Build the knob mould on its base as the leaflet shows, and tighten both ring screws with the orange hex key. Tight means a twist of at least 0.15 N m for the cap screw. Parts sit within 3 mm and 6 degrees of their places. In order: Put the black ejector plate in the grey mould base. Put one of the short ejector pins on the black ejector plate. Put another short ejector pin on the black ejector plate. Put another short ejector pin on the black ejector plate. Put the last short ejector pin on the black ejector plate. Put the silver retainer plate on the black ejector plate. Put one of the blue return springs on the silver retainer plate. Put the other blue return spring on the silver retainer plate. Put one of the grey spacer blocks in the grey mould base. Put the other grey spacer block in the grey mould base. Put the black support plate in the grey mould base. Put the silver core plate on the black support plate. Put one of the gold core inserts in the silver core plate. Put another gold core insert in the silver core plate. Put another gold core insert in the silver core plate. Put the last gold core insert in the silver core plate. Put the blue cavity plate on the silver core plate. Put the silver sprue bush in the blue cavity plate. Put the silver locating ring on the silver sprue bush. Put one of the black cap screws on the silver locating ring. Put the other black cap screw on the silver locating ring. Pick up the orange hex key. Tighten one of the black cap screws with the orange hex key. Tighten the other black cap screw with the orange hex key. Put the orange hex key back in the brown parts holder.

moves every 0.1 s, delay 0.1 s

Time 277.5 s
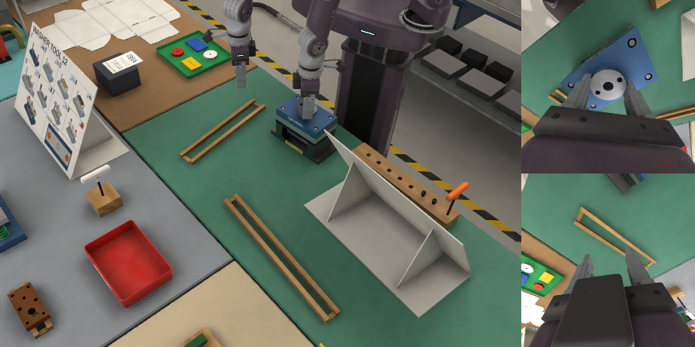C547 R487737564500600500510500401060e508618591 L536748542500600500500500400059e559625552

L501502501
L501501501
L501501500
L502501501
L501499500
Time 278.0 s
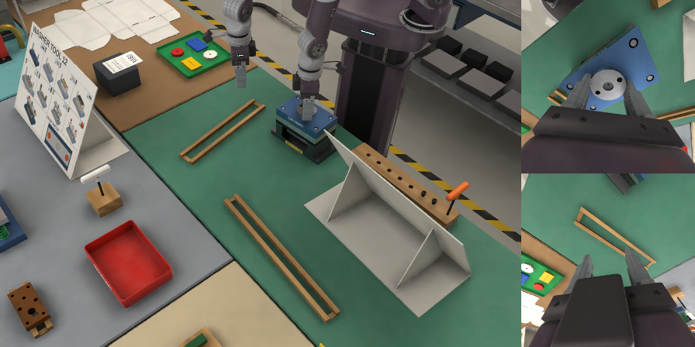C547 R487737564500600500510500401060e508618591 L536749542500600500500500400060e559626552

hold
hold
L501499501
hold
hold
L501499501500500500515
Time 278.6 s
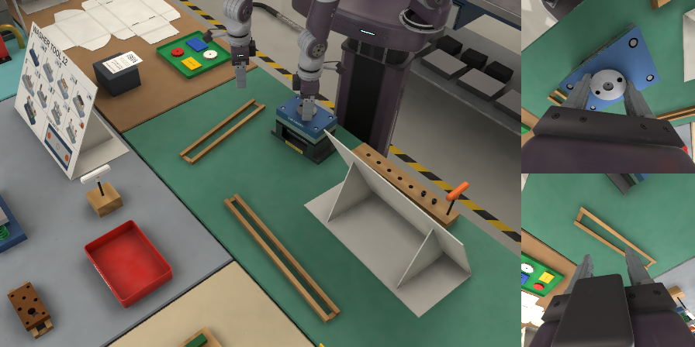C547 R487737564500600500510500401060e508618591 L536749542500600500500500400059e559626552

L501499501500500500514
hold
hold
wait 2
L503488499
L506478495500501500495
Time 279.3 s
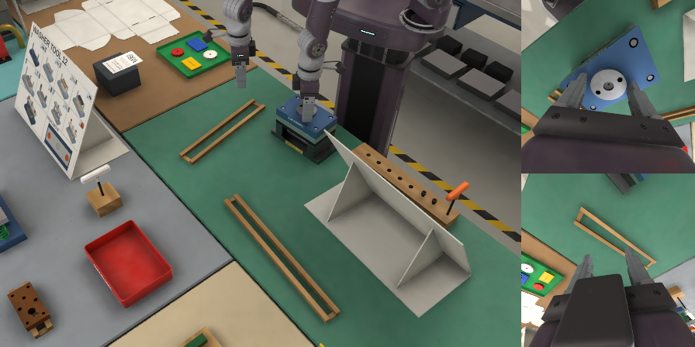C547 R487737564500600500510500401060e508618591 L536749542500600500500500400073e559626552

L519479486500503500500
L533488477500504500495
L539499471500505499500
L541508468500506499496
L542511466500506499500
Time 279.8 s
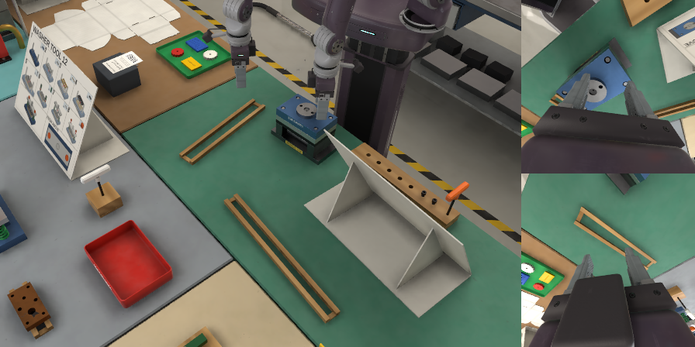C547 R487737564500600500510499401060e508618591 L547742533500600500495500400063e568619546

L542511465499505500495
L543510467499505500500
L544510468499506499496
L544510468499506499500
L543510467499505499495
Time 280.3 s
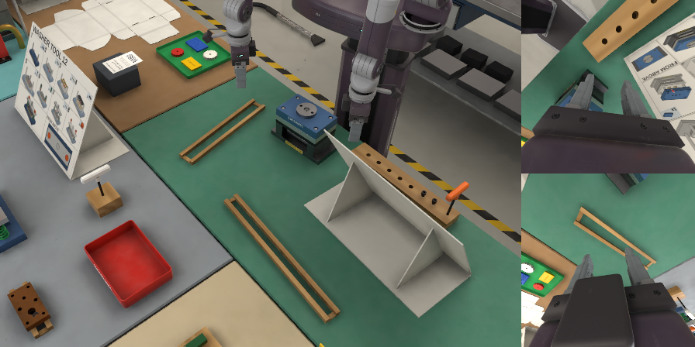C547 R487737564500600500510499401060e508618591 L572748514500600501483501402051e584624526

L543511466499505499500
L543512465499506500495
L543512465499506500500
L543510466499506499496
L542509468499506499500
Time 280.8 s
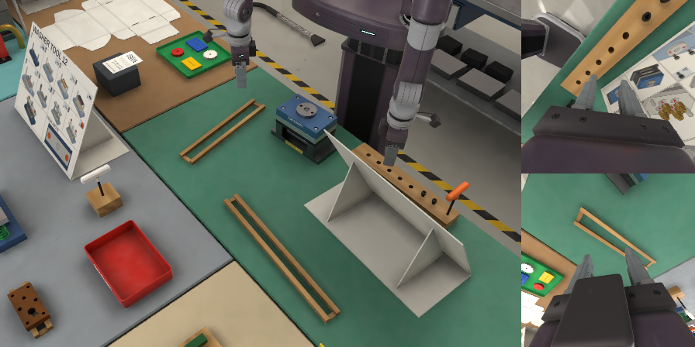C547 R487737564500600500510500401060e508618591 L593754497499600501474500404041e599629515

L540508470499505499497
L534509474499504499500
L527510478499504499500
L517510486
L508509495
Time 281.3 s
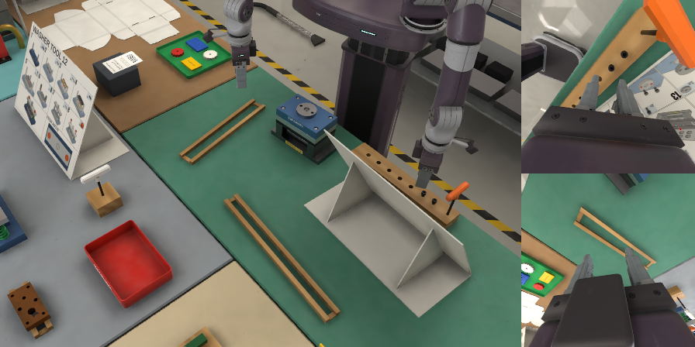C547 R488736564500600500510500401060e508618591 L613760481499600501464500407034e614638507

L503506500
L501503501
hold
hold
hold
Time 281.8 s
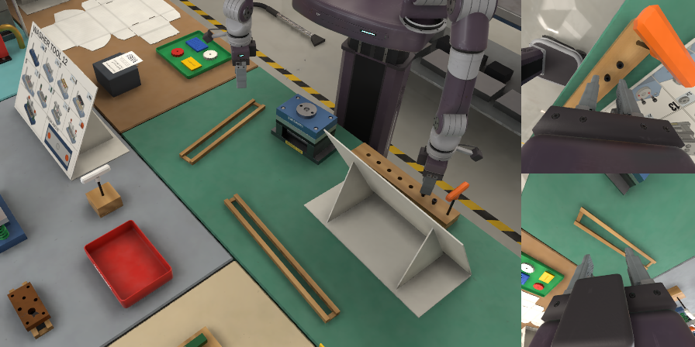C547 R488737564500600500510500401060e508618591 L614762480500600500464500407034e615640506

hold
hold
L499499502
hold
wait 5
L500507502
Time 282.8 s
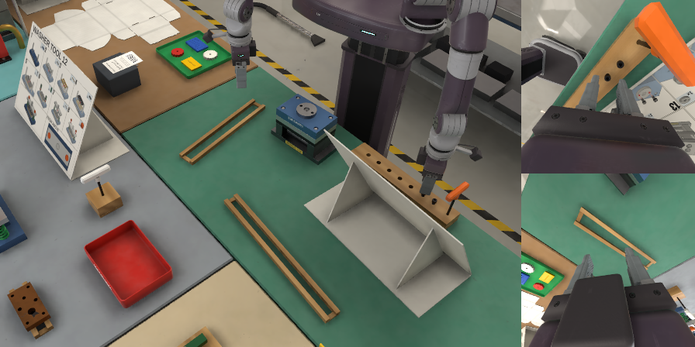C547 R488737564500600500510500401060e508618591 L614762480500600500464500407034e615640506

L500514502
L500514502
L500510501
L500506501
L500502501
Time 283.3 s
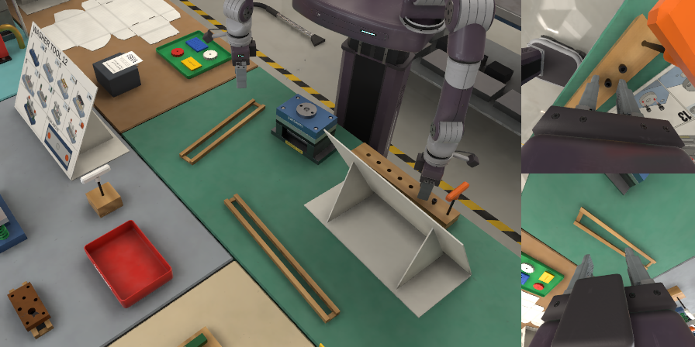C547 R488737564500600500510500401060e508618591 L614769481500600500464500407034e615645505

L500500501
L500499501500500500467
hold
hold
hold
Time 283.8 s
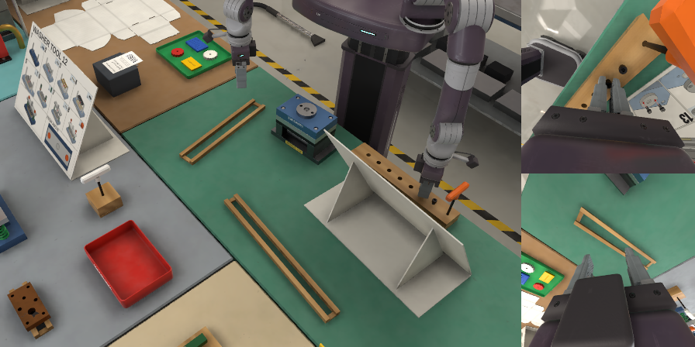C547 R488737564500600500510500401060e508618591 L614769481500600500464500407012e615646505

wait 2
L499491501
L498483502
L490475509
L481471517
L470475524500499500500
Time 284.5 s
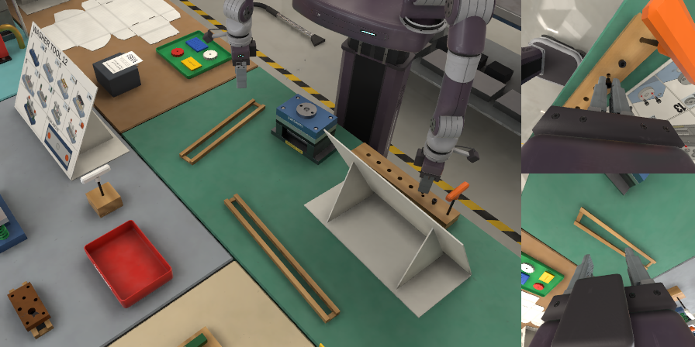C547 R488737564500600500510500401060e508618591 L612763482500600500464500407012e613640507

L461482530500498500500
L457487533501498500500
L458488534
L460487535501499501500
L462487536501498501500
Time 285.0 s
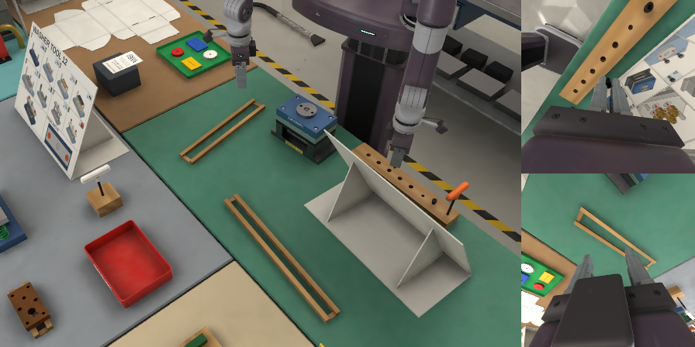C547 R487737564500600500510500401060e508618591 L590752498501600499467500406012e594627518

L461487536
L460488534501498501500
L459488533
L459487532501499500500
L459486531500498500500
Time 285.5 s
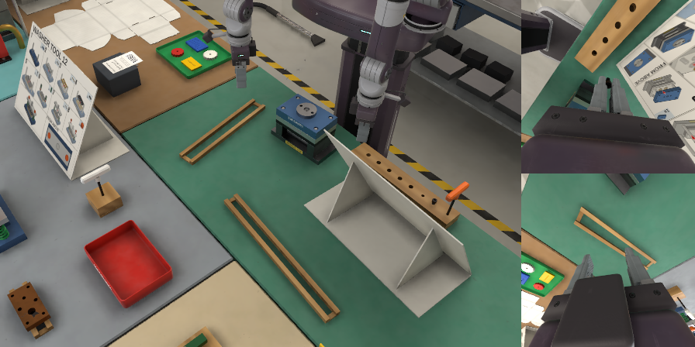C547 R487737564500600500510500401060e508618591 L568746516501600500470500405012e579621533

L459486532500498501500
L459486534501498501500
L460488534
L465491530501499501500
L473495524501499501500
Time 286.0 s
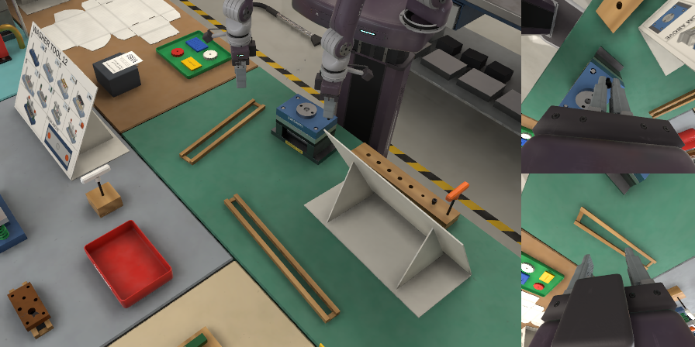C547 R487737564500600500510500401060e508618591 L546739532501600499473499404012e568617548

L483501516
L492506509
L497506503
L499504501
L501502501
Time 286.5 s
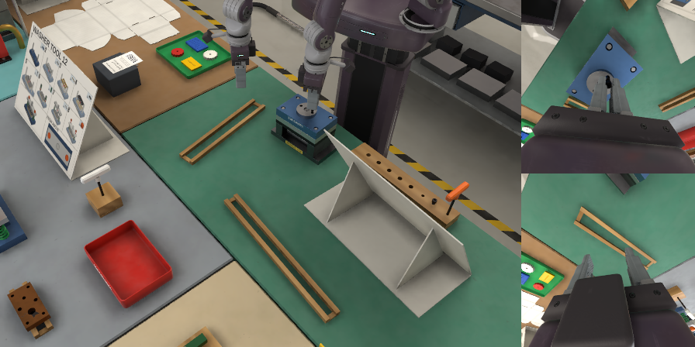C547 R487737564500600500510500401060e508618591 L539740538500600500474500403012e565619551

hold
hold
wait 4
L502500500
hold
L502499500
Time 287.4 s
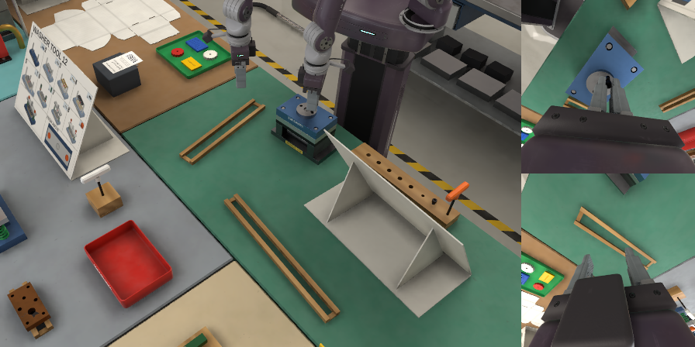C547 R487737564500600500510500401060e508618591 L540741538500600500474500403012e564620551

hold
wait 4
L501500501
L502501501500499500500
L502501501
L502502501
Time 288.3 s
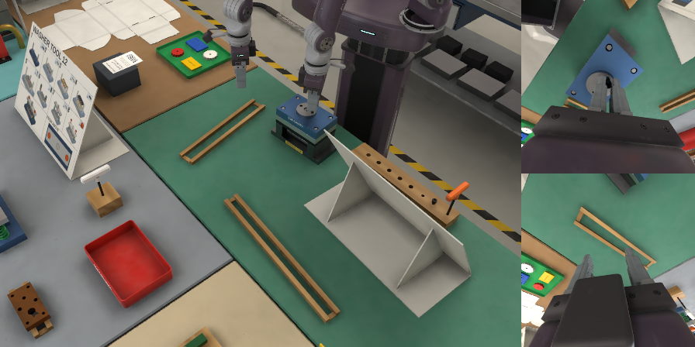C547 R487737564500600500510500401060e508618591 L540742538500600500475500403012e564620550

L501502500
L501502500
L501502500
L500503500
L500504501
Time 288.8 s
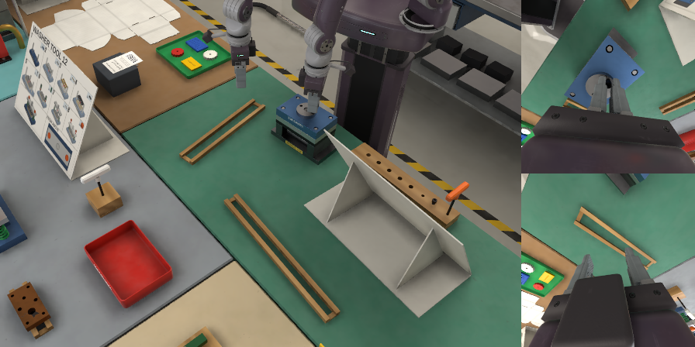C547 R487737564500600500510500401060e508618591 L540743538500600500475500403012e564621550

L501503501
L501502501
L501502501
L501499500
hold
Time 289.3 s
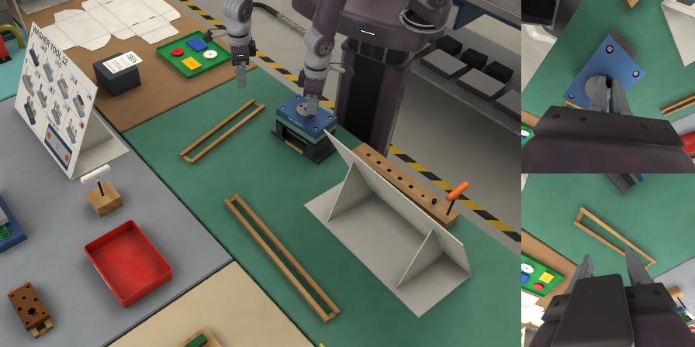C547 R487737564500600500510500401060e508618591 L540745538500600500475500403012e563622550

hold
hold
hold
hold
L501499500500500500514
hold
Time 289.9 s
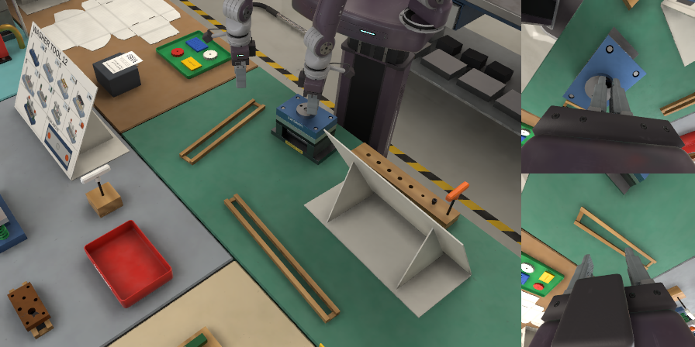C547 R487737564500600500510500401060e508618591 L540745538500600500475500403025e563622550

hold
hold
L504488500
L508478496500501501500
L520482485500505501500
L533493473500508500504
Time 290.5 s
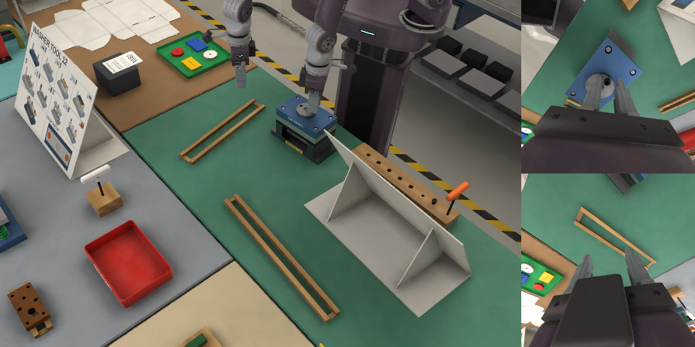C547 R487737564500600500510500401060e508618591 L541740537500600500474500403026e566618550

L541503467500509500500
L544508466500509499500
L543509466499509499500
L543509466499510499500
L542510466499510500500
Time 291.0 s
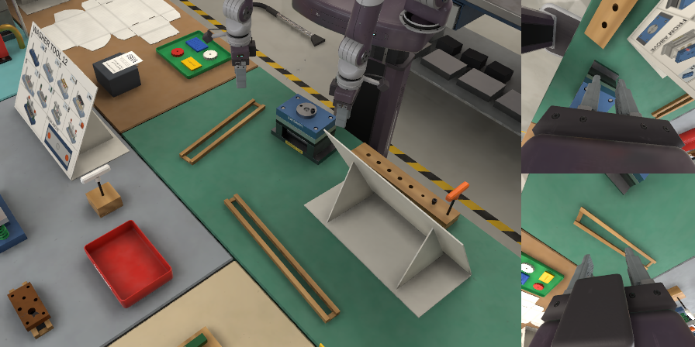C547 R487737564500600500510500401060e508618591 L564742519499600501457500410030e581618534

L542511467499510500500
L542511467499509499500
L543511468499509499504
L543512467499510499500
L542513466499510499500
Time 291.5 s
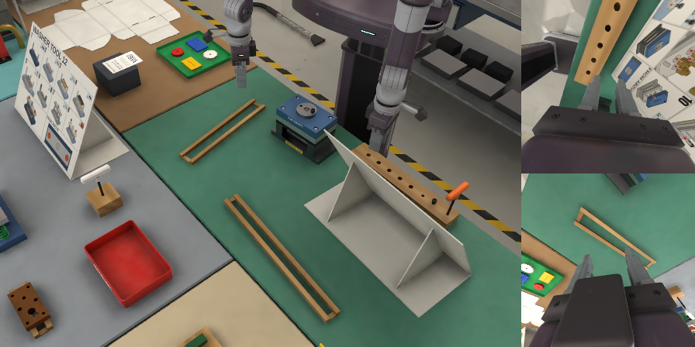C547 R487737564500600500510500401060e508618591 L584747503499600501443500418034e593623522

L542514466499510499500
L542513466499509499500
L542513466499509499500
L541513467498509499500
L536512470498509499500
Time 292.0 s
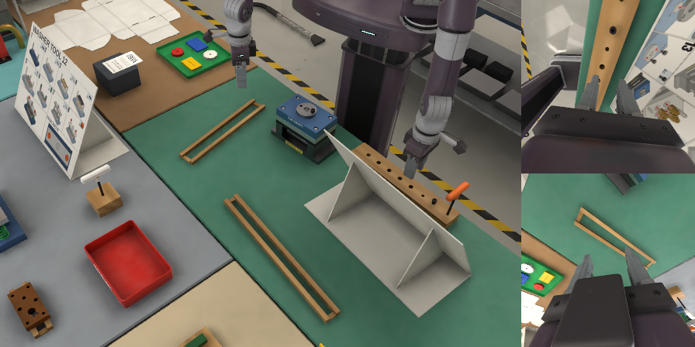C547 R487737564500600500510500401060e508618591 L606754485499600501429500429034e610632511

L528511476499507499500
L517511486499504499500
L508510495
L503507499
L501504500
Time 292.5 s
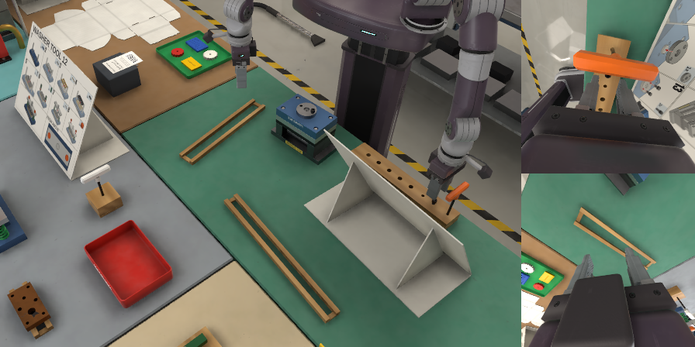C547 R488736564500600500510500401060e508618591 L619761474499600500422500437034e619641506

hold
hold
hold
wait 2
L499499502
hold
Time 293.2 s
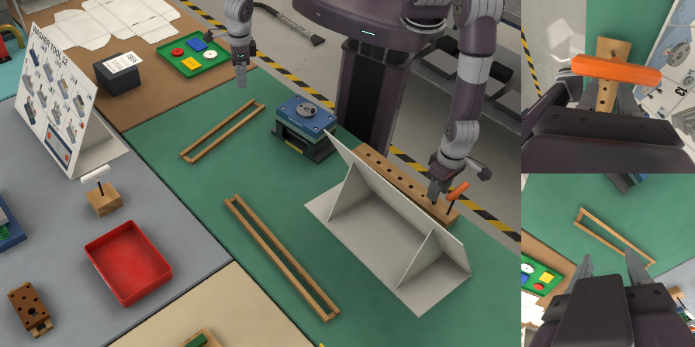C547 R488737564500600500510500401060e508618591 L619762474500600500422500437034e619642505

L499498501
hold
hold
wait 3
L502507501
L503515500
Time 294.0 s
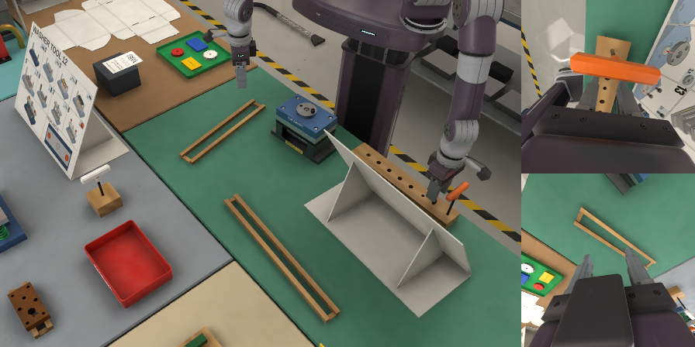C547 R488737564500600500510500401060e508618591 L619762474500600500422500437034e619643505

L502515500
L501511500
L500506501
L499502501
hold
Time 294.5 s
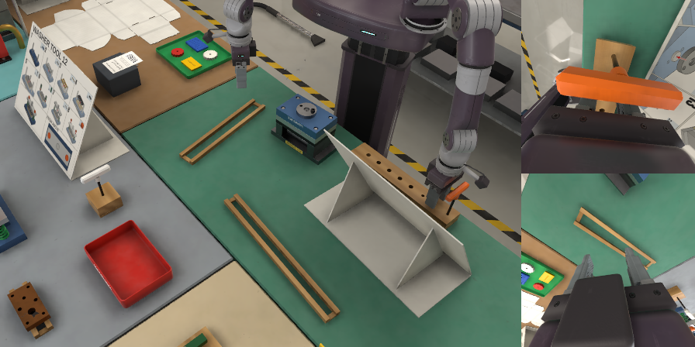C547 R488737564500600500510500401060e508618591 L620769473500600500422500437034e619649504

hold
L500499501500500500466
hold
hold
hold
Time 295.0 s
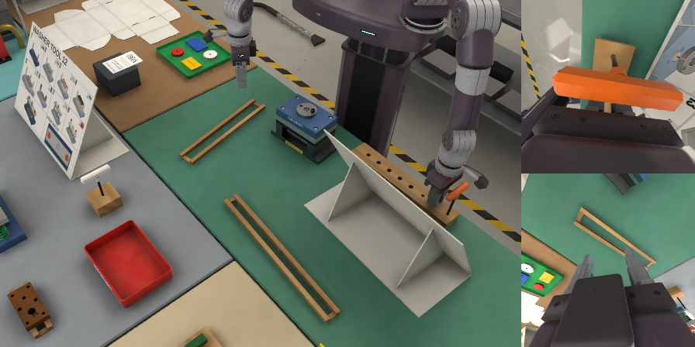C547 R488737564500600500510500401060e508618591 L620769473500600500422500437013e619649504

hold
hold
L500492502
L498483504
L492475509
L484470516
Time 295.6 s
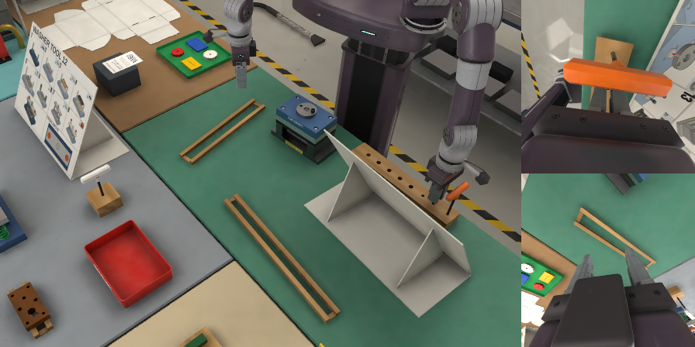C547 R488737564500600500510500401060e508618591 L618763475500600499422499437012e618643506

L473473526501499500500
L464479534
L460482537501499501500
L460483537501498501500
L460486537
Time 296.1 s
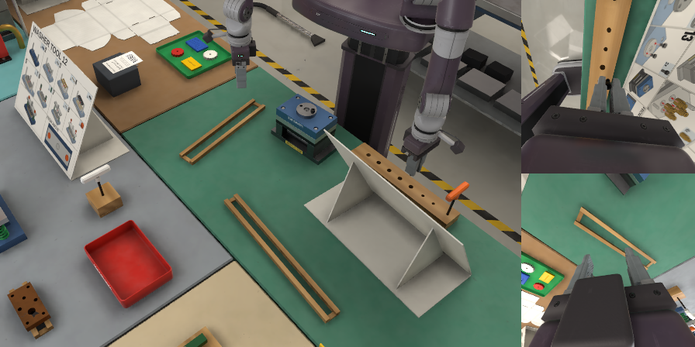C547 R487737564500600500510500401060e508618591 L602752489500600499424500436012e608631513

L459487537501499500500
L459486536500498501500
L458485535
L458483535501499501500
L459482535502499500500
